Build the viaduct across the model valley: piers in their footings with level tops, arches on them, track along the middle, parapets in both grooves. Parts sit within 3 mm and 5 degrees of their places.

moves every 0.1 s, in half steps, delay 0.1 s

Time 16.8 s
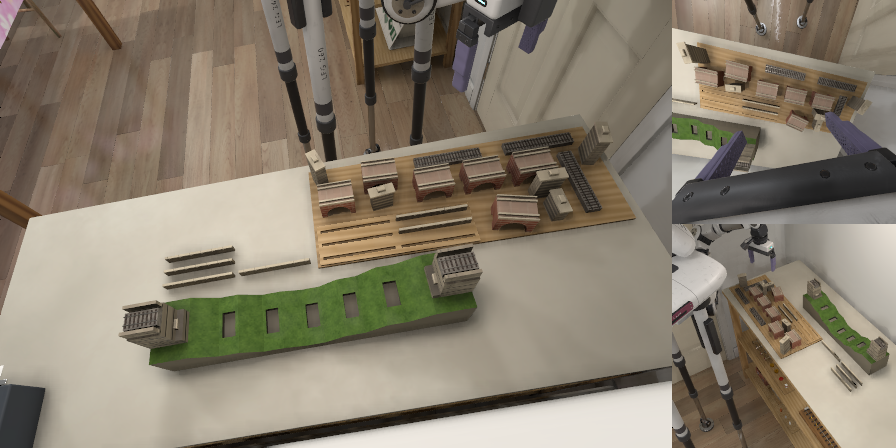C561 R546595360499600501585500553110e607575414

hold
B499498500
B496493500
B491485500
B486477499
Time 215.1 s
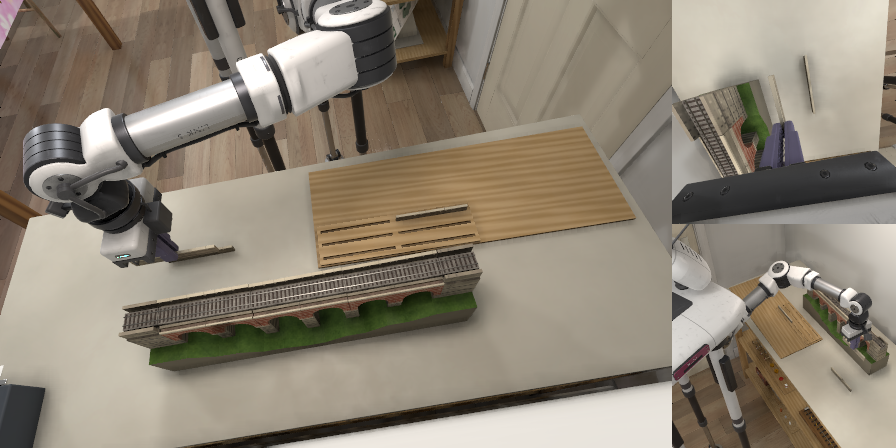C561 R422628309499600500486500599004e500577355

R561452418
R563464416
R559484420
R550504431
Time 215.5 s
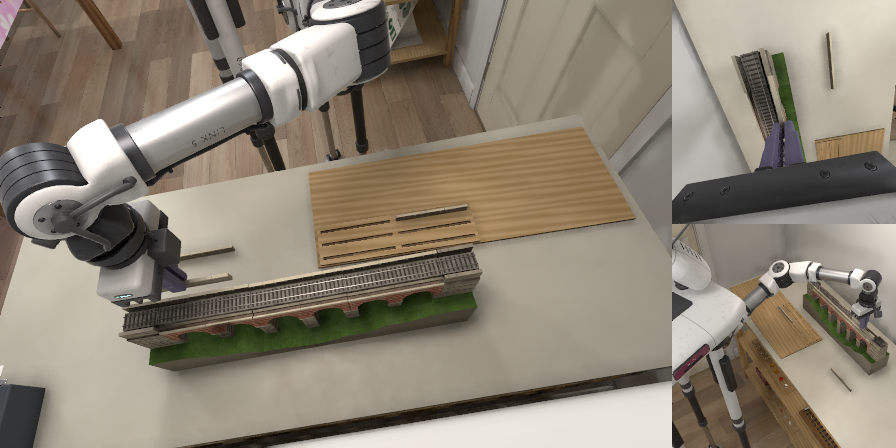C561 R434619291499600501486499599004e498575355

R533522454
R515530477
R503524492
R500512498
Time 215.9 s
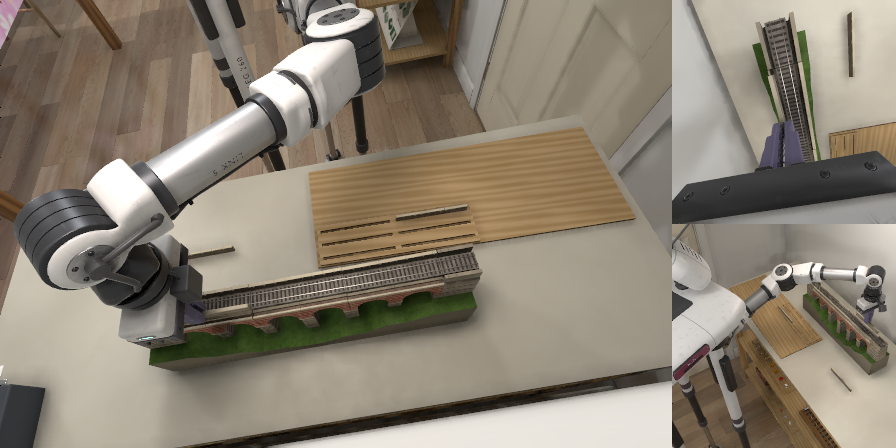C561 R440622283500600500486500599004e496578353

R500504500
R500502500
R500502500
hold
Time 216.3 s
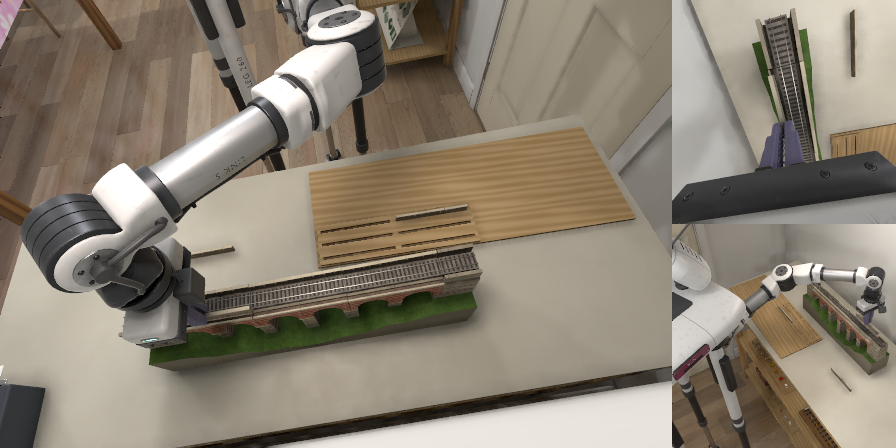C561 R440624283500600500486500599004e496579353

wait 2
R494504500
R490508497
R490510497
R494510498
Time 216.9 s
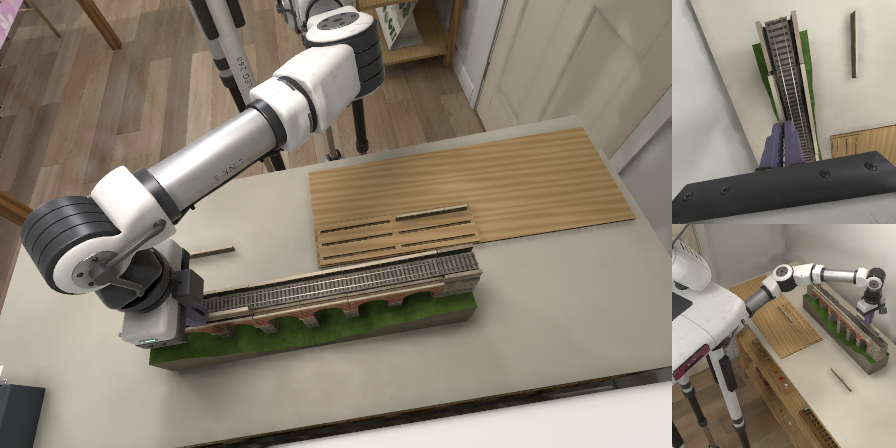C561 R439625283500600500486500599004e495579353

R498510500
R500508500
R500506500
R500506500
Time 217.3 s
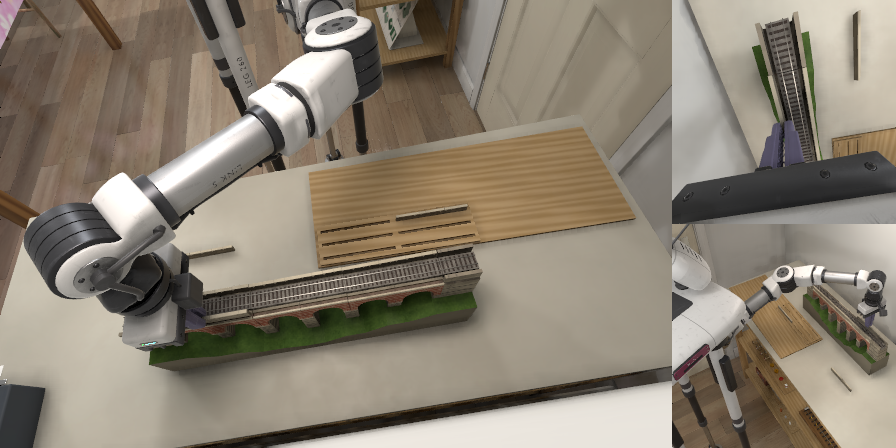C561 R438627283500600500486500599004e495580352

R500508500
R500508500
R500506500
R500504500
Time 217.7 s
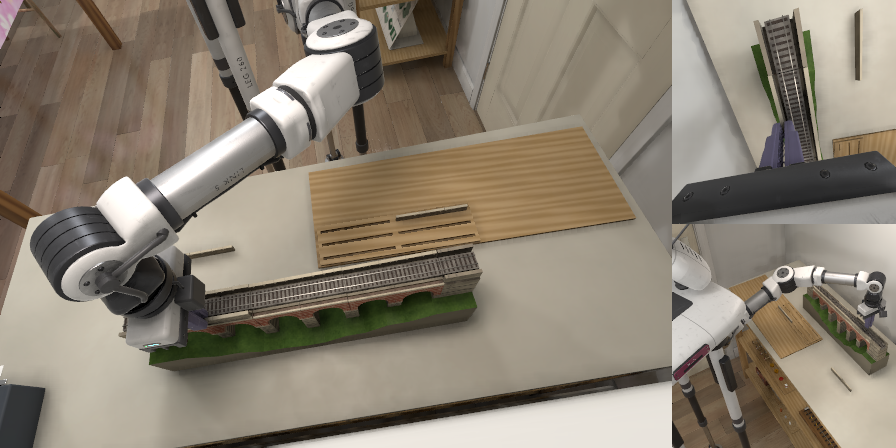C561 R438629283500600500486500599004e495581352

hold
hold
hold
R500502500
hold
hold
R500500500500500500521
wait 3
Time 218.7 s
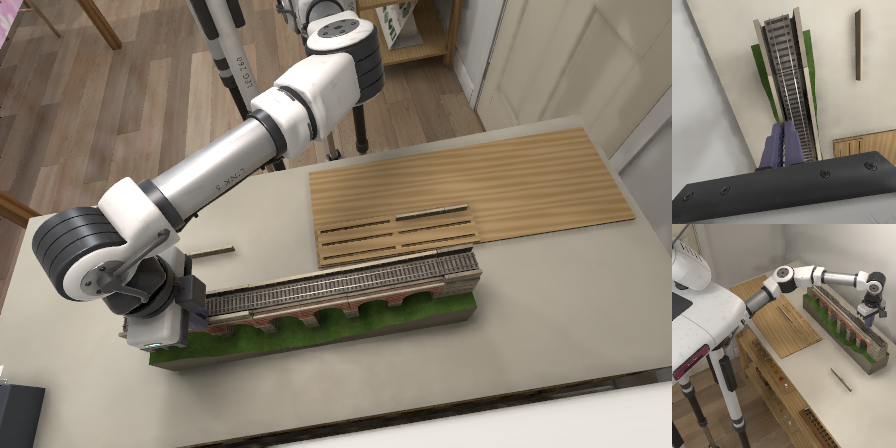C561 R438629283500600500486500599008e496581352

hold
hold
R500490500
R498472504
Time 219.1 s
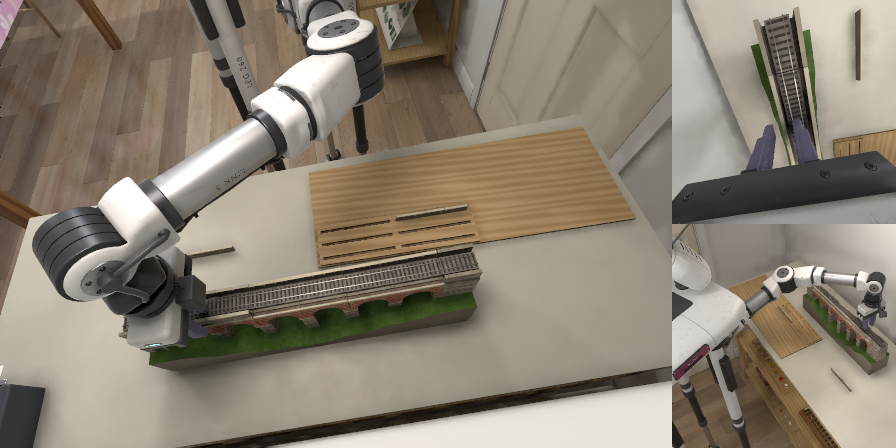C561 R439629283500600500486500599025e496581352

R486462523
R471466550
R457486573
R448510585
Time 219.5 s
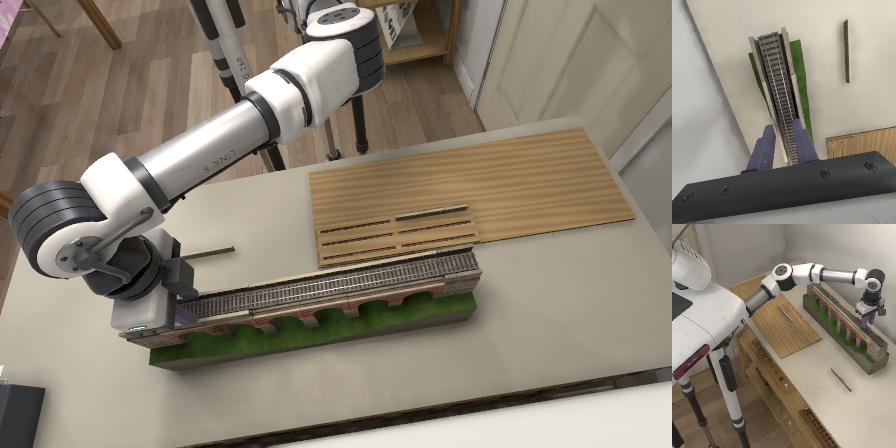C561 R436623288500600500486500599025e496577354

R446532591
R446542591
R448552587
R451560581
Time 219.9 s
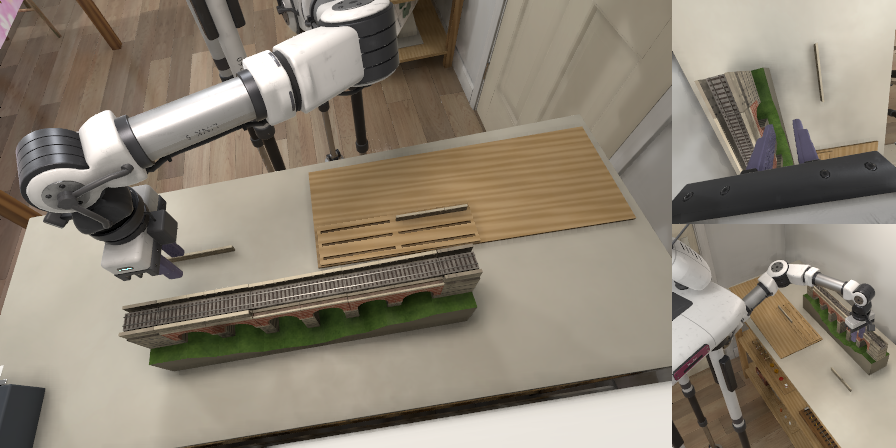C561 R426626304500600500486500599025e501576355

R455572571
R462584562
R471588548
R480586533
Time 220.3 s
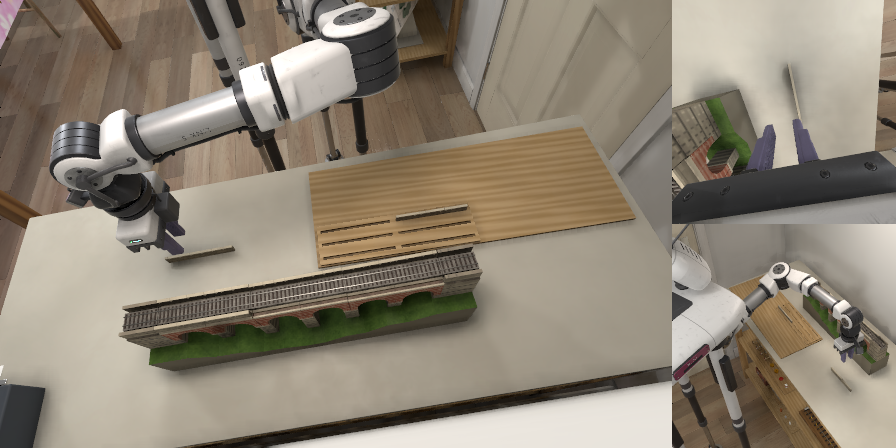C561 R416642322500600500486500599025e500580354

R489572517
R495554510
R498534504
R498518500
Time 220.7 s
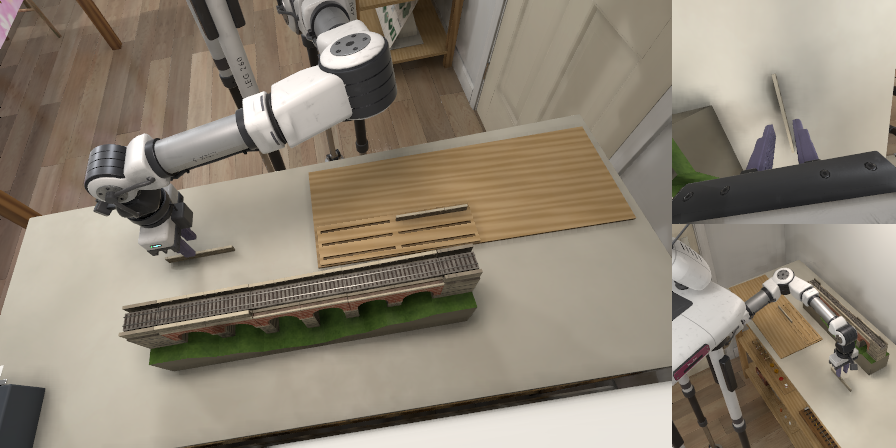C561 R413657327500600500486500599025e499587352

R500508500
hold
hold
R500500500
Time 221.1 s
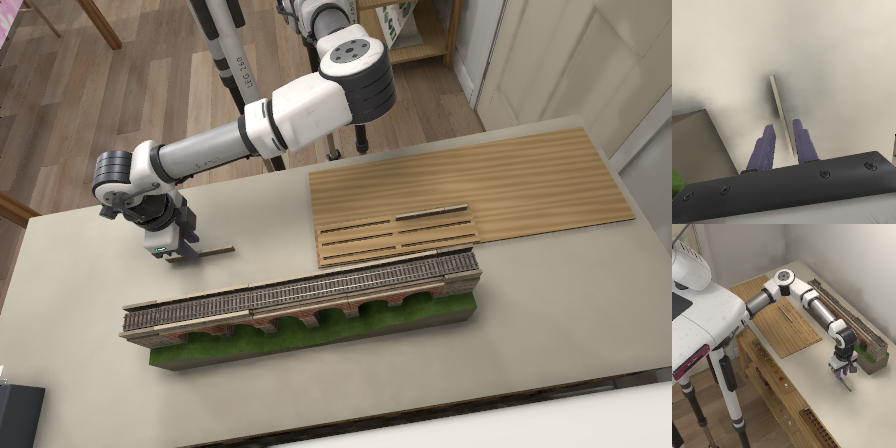C561 R413660327500600500486500599025e499588351

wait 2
R500508500
R502518498
R502520498
R500516500
R500512500
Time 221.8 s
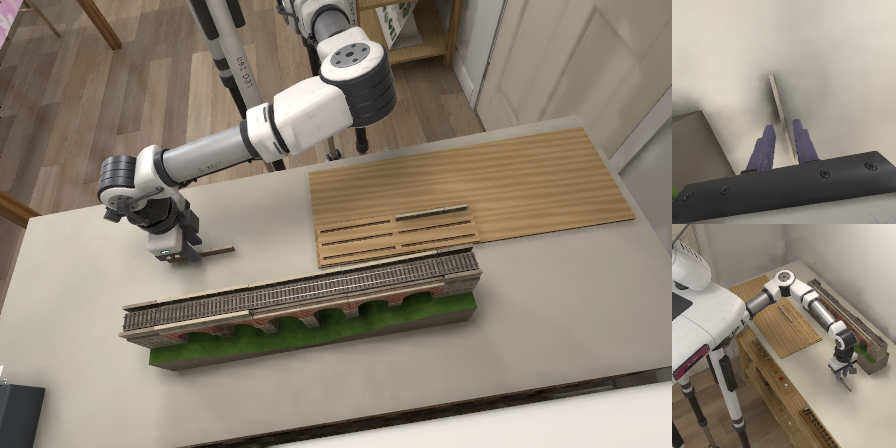C561 R413662327500600500486500599025e499589351

R500508500
R500504500
hold
R500502500
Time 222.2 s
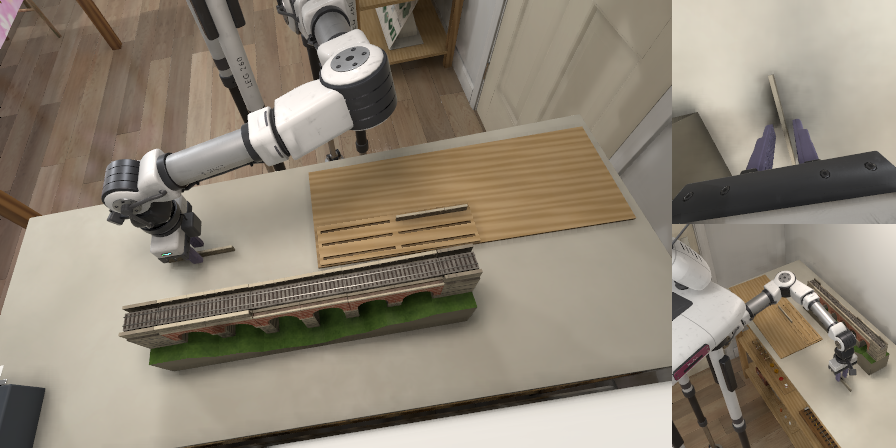C561 R413664327500600500486500599025e499590351

hold
R500500500
hold
hold
R500500500500500500495
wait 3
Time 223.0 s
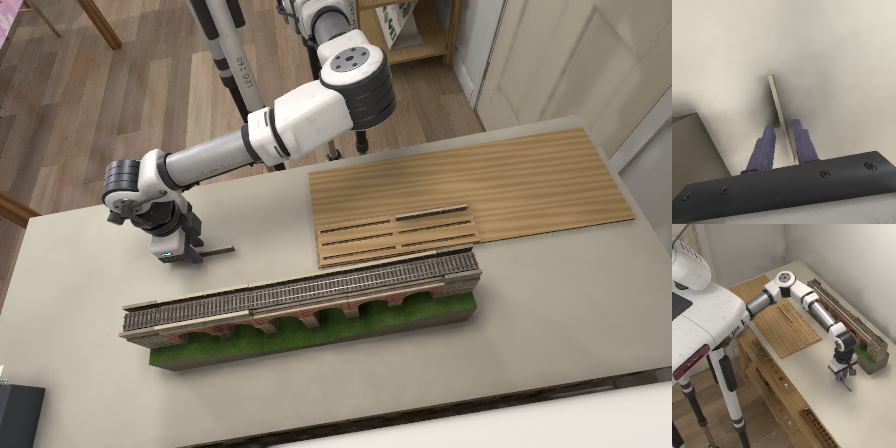C561 R413665327500600500486500599025e499590351

hold
R500500500500500500495
hold
R500500500500500500495
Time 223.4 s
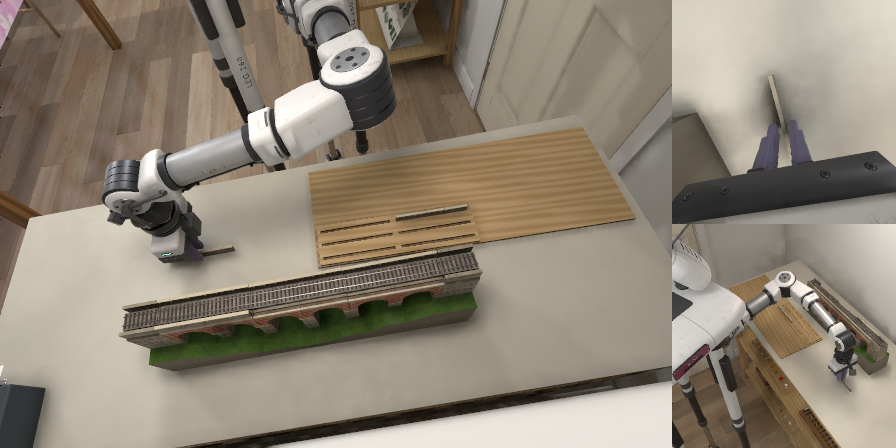C561 R413665327500600500486500599015e499590351

hold
R500500500500500500497
hold
R500500500500500500497
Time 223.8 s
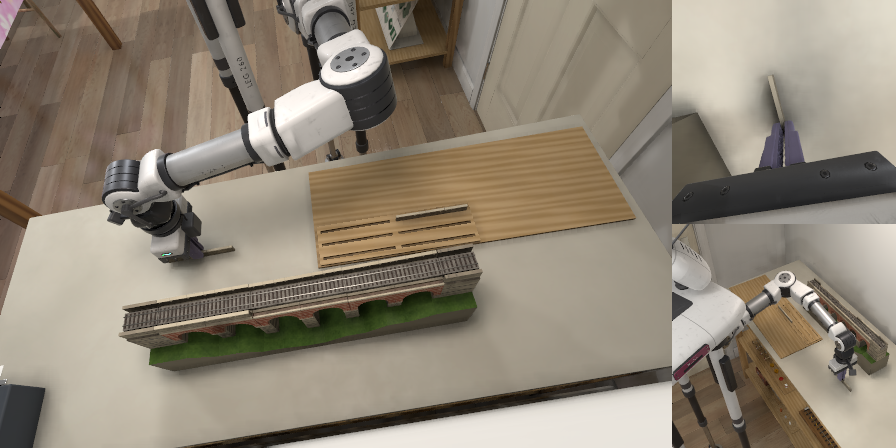C561 R413665327500600500486500599005e499590351

hold
hold
R500500500500500500505
hold
hold
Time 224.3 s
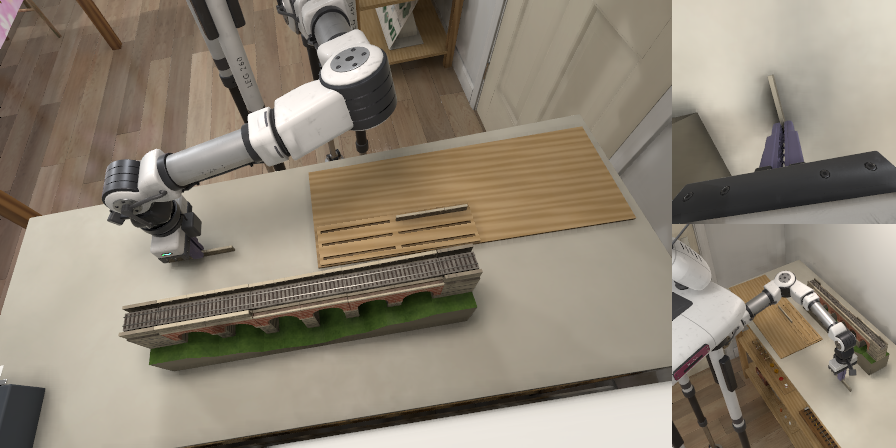C561 R413665327500600500486500599004e499590351

hold
hold
R500480500
R504458500
R516436495
